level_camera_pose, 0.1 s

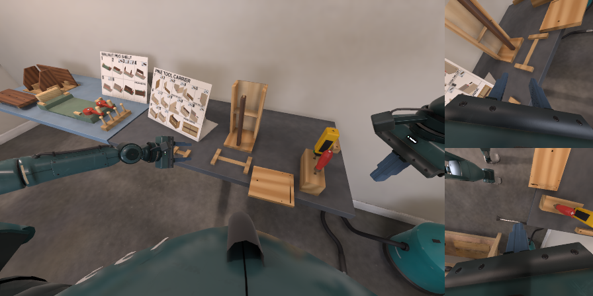R 342 285 196, 0 100 0, -8 0 100, 0. L -137 458 425, 69 52 50, -1 70 -72, 45. Base. Head 6 46. Camera 594, 0 72 70, 100 0 0
R586571299500600500492500600000 L466615356569552550499570428045 B500500500 E500500

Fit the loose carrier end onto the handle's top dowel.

L479629352575541552492584446045
